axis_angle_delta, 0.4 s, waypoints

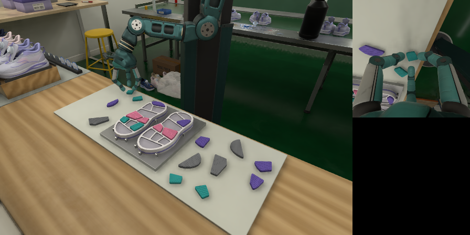R 80 -394 864, 0 0 -100, -44 90 0, 34, tips 0 -25 152, 22 12 152, -22 12 153. Base. Camera 934 -347 1300, -79 15 -59, 19 98 -1

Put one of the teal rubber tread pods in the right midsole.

position: 0.0 -0.2 -1.8; rotation: -0.01 0.00 1.00 1.0; gripper: 3.4; thumb: 0.0 0.0 0.0; index: 0.0 0.0 0.0; middle: -0.1 0.0 0.0
base: 0.0 0.0 0.0
